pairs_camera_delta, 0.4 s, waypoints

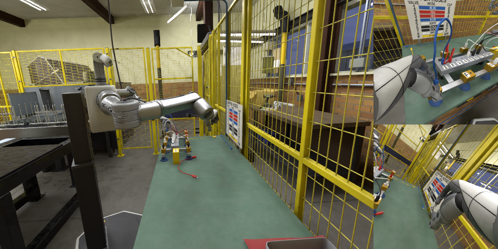R 143 12 1080, 23 75 62, 33 -66 68, 13, tips 16 31 122, 18 71 123, 7 47 80, -11 44 72. L -176 57 1679, -2 93 -37, -100 2 9, 1, tips 18 -38 121, 19 -63 123, 7 -48 67, -11 -46 60. Base. Camera 1369, -4 -97 -22

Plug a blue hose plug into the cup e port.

R: position x=-1 y=+0 z=+0 grip=+1 thumb thumb_x=+0 thumb_y=+0 thumb_z=+0 index index_x=+0 index_y=-1 index_z=+1 middle middle_x=+0 middle_y=+0 middle_z=+0 ring ring_x=+0 ring_y=+0 ring_z=-1 | L: position x=+0 y=+4 z=+1 rotation rx=+0.0 ry=+0.4 rz=-0.2 grip=-1 thumb thumb_x=+0 thumb_y=-21 thumb_z=-8 index index_x=+4 index_y=+19 index_z=-10 middle middle_x=+0 middle_y=+0 middle_z=+0 ring ring_x=+0 ring_y=+0 ring_z=+0 | base forward=+0 left=+0 turn_left=+0.0
